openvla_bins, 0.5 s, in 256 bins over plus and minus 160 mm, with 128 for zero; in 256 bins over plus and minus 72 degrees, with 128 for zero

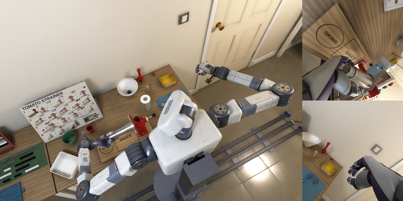R 335 -197 1418, -16 22 96, -59 -80 8, 8, tips 15 35 125, 23 59 125, 6 59 125, -10 40 66, -22 39 60. L -257 238 1409, 86 -47 18, -9 -49 -87, 74, tips 15 -5 124, 23 -94 125, 6 -94 125, -10 -40 62, -21 -39 56. Base. Camera 2270, -7 -50 -86

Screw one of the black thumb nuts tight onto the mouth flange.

128 128 128 128 128 128 23 128 128 128 128 128 128 128 128 128 128 128 128 128 128 128 118 133 126 128 128 128 185 128 128 128 128 130 128 128 131 129 128 128 130 128 128 129 128 128 128
